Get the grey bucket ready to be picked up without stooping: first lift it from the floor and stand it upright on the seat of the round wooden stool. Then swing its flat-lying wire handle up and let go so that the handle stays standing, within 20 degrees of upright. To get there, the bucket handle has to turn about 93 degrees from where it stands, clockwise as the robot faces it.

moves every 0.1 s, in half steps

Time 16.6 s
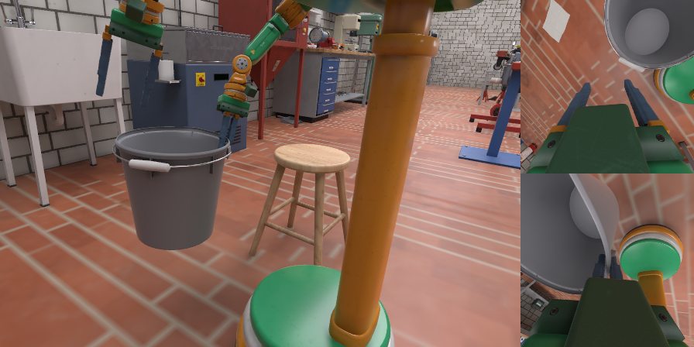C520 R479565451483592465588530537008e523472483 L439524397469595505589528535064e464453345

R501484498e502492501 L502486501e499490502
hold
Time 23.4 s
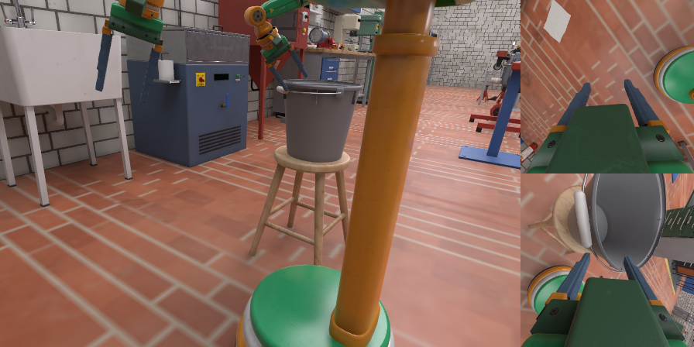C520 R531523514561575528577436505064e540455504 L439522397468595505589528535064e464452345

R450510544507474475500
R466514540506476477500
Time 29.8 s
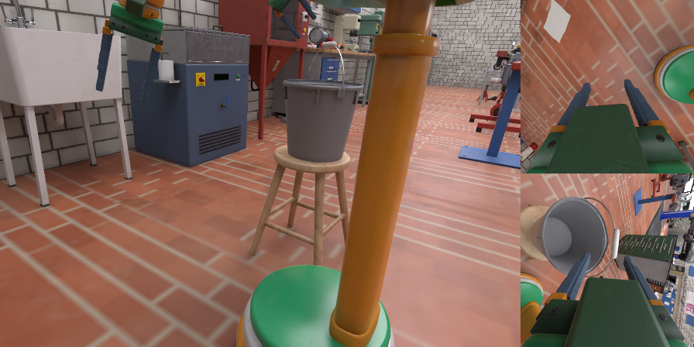C520 R539480525568560543559421516064e545424505 L439522397469595505589528535064e464452345

hold
hold
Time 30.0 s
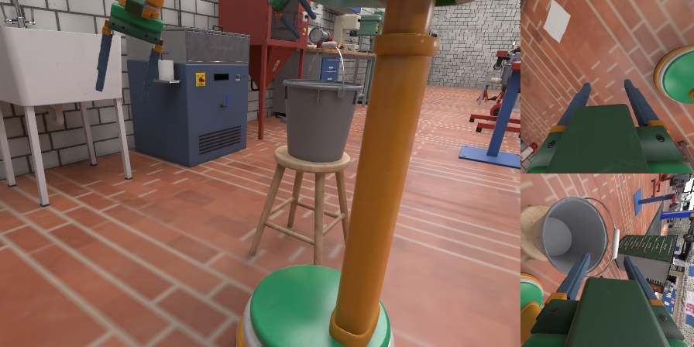C520 R539480525568560543559421516064e545424505 L439522397469595505589528535064e464452345

hold
hold
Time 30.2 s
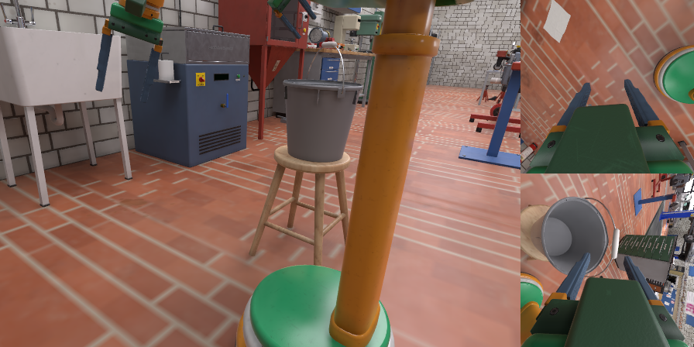C520 R539480525568560543559421516064e545424505 L439522397469595506589528535064e464452345

hold
hold
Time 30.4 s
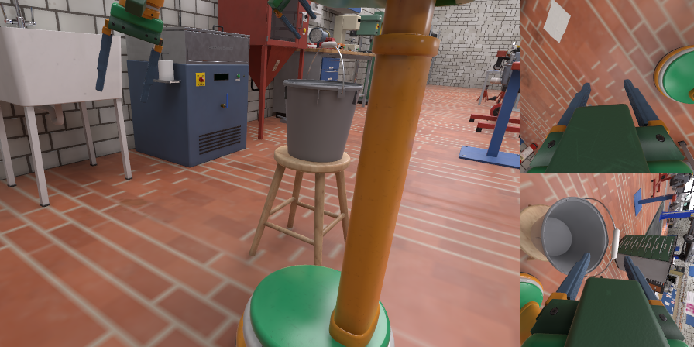C520 R539480525568560543559421516064e545424505 L439522397469595506589528535064e464452345

done
